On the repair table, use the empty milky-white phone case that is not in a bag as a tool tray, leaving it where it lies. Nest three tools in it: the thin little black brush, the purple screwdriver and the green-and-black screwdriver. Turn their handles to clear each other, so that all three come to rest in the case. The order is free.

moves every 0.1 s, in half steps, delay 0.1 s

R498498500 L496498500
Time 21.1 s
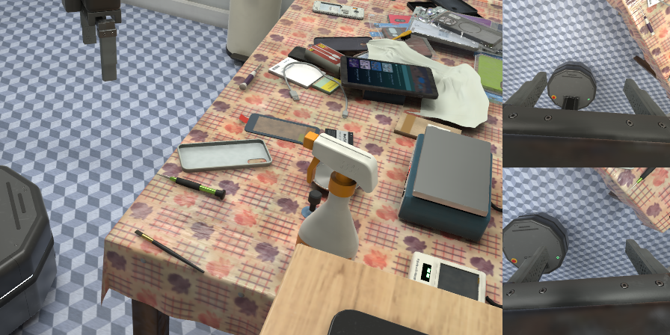C539 R455614455500600500543500410110e396559412 L475568564500600500543500410110e406539573

R498502500 L496502500
R498512502e502518504 L496514502e502510502
R496528502e504534502 L494528502e502526502
R496540500e502544502 L496540502e502538502
R498548500e500552506 L498550500e502540500
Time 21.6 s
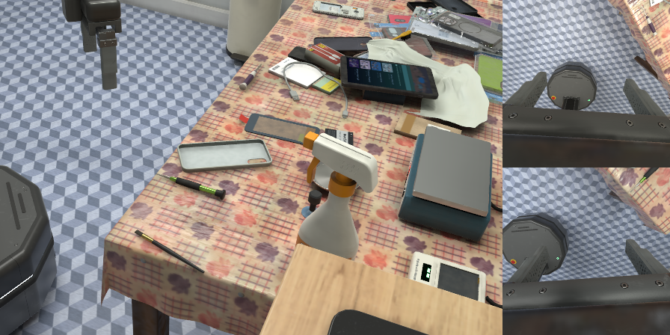C539 R455621455500600500543500410110e396565412 L474574565500600500543500410110e406545573

R498550500e498554508 L496552500e500542500
R498544500e500548506 L494544500e502538500
R496538500e502542504 L496536502e502534502
R496536502e502542502 L496534502e504532502
R498538502e504544504 L496538500e504534502
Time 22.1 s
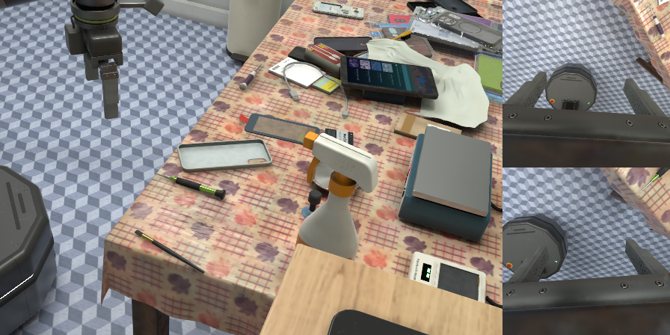C539 R455633455500600500543500410110e395577413 L474587565500600500543500410110e406557573

R498540500e504544504 L496540500e502536502
R498538500e502542502 L496540500e502536502
R498536500e504540502 L496536502e502534502
R498528500e506536498 L496528502e504530502
R498514500e508522498 L496516502e506518502
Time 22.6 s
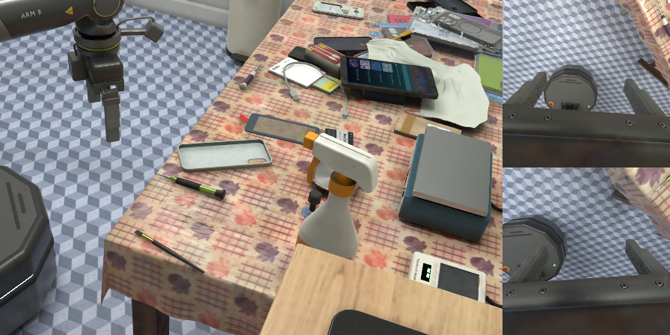C539 R455644455500600500543500410110e396588412 L474597565500600500543500410110e406568573

L496504500
hold
hold
R496500502
hold
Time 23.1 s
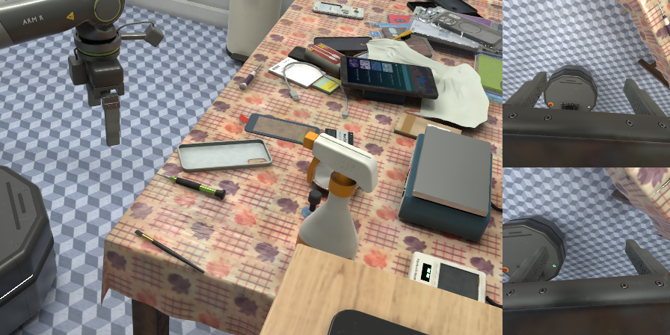C539 R455644455500600500543500410110e396589412 L474598564500600500543500410110e406569573

R503500490500506500493
R514498471500514498500
R525498450500526498481
R536500430500536500500
R543500417500542500482
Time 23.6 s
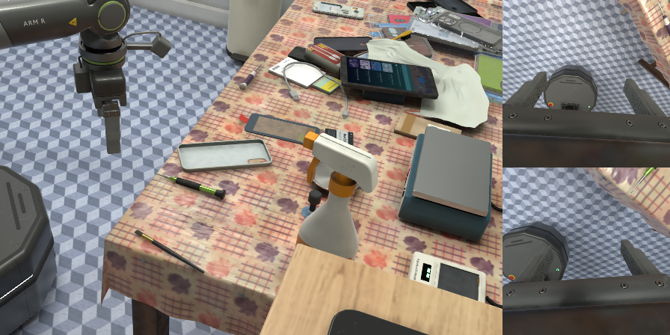C539 R461645445500600500526500403091e398581407 L474598564500600500543500410110e406569573

R547500415500544498500
R547500413500546498487
R545498413500546500500
R545498413498544500487
R547500413498544498500
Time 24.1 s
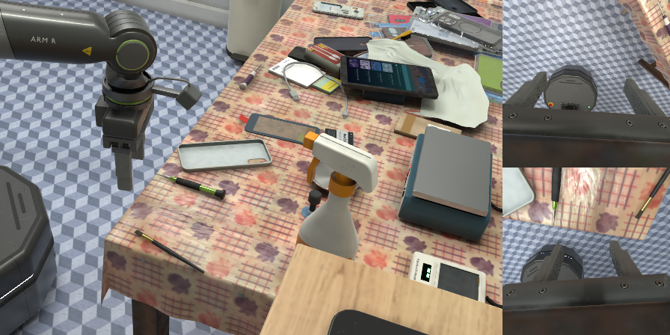C539 R474645421499600500483500401052e404573405 L474598564500600500543500410110e406569574

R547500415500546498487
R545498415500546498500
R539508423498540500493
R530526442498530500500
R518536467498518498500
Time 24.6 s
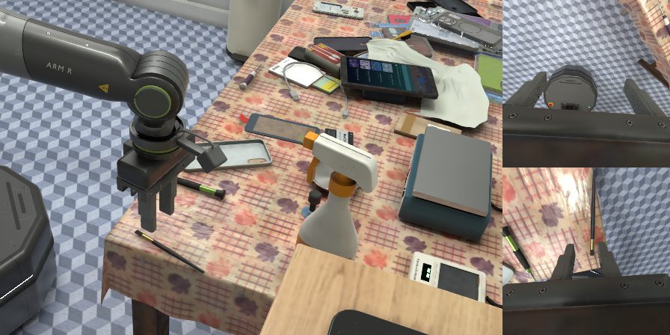C539 R486648399500600501447501415032e416575412 L474598564500600500543500410110e406569574

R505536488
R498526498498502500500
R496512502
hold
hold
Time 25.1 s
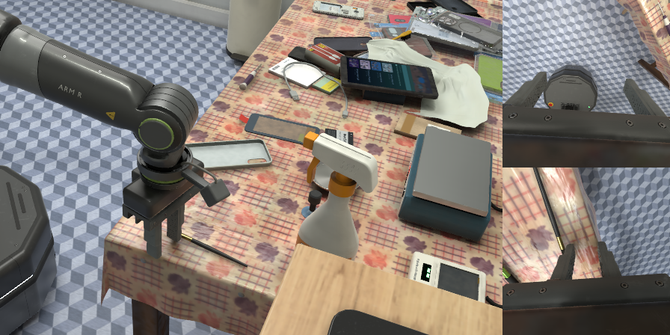C539 R487654397500600500444500417032e419578416 L474598564500600500543500410110e406569574

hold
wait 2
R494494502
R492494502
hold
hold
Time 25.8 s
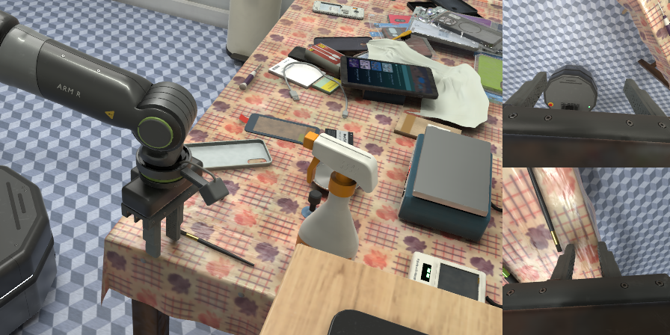C539 R486654397500600500444500417032e418578415 L474598564500600500543500410110e406569574

R500472502500498496500
R506450502498498494500
R536452506493492490500
R567470514493486488500
R573500518493486488500
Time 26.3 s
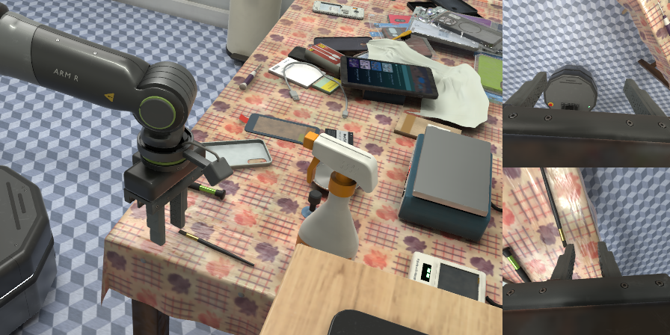C539 R493646398506600497448500415032e421575415 L474598564500600500543500410110e406569574

R559526514493488488500
R531536508493492490500
R506532502496498492500
R496518498
hold
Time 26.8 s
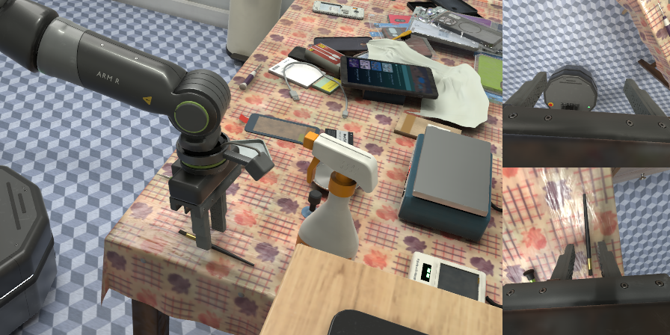C539 R504653400514599493454500411032e427580424 L475598564500600500543500410110e406570573

hold
R496498504
R496498502500500500480
R496504500
R496508500498500500500
